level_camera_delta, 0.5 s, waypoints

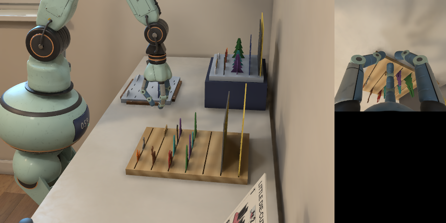R -46 620 1389, -1 100 -1, 98 1 -18, 24, tips 0 -20 146, 17 10 146, -17 10 146. Base. Camera 712, -1 43 90, 100 3 0

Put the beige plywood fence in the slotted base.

R525514411500501499499t500500500i500500500m500500500 B500500500
